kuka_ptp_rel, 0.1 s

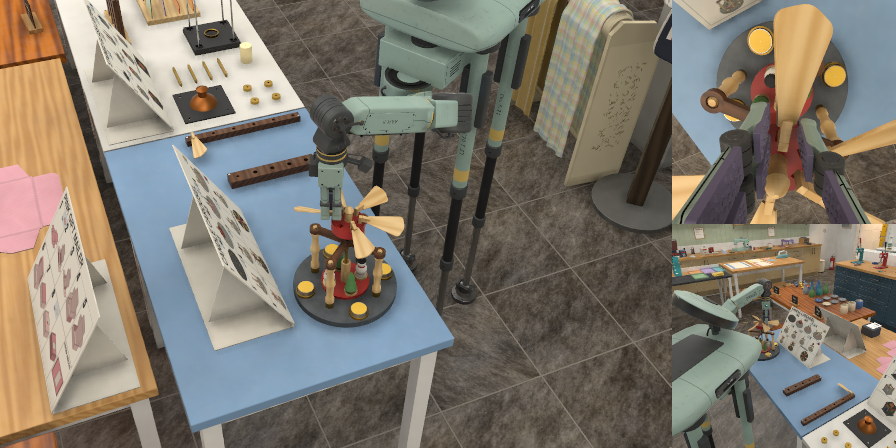R joints -55 122 80 72 62 108 -147, 747 122 253, 0 2 -100, -84 -54 -1, 21. Torso joints 617. Base. Camera 1786 846 1430, -59 -41 -70, -58 81 2

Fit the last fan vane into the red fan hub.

PTP_REL {A1 0.26, A2 0.24, A3 -0.03, A4 -0.56, A5 -0.08, A6 0.34, A7 0.17}
